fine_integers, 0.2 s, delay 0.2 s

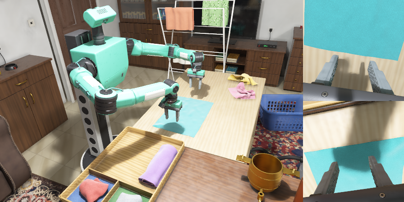R 591 -105 879, 0 5 -100, -100 0 0, 54. L 592 293 891, 0 -10 -99, -100 -1 0, 54. Base. Camera 1064 -1143 1668, -43 75 -51, 88 47 -7
59114,-10473,87909,-21990,21902,587,5400,59236,29288,89122,21733,-21618,1095,5436,0,0,0

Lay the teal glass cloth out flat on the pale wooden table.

59030,-9576,83377,-22172,22087,253,5400,59105,29421,83735,22073,-21966,483,5436,4,-2,-4
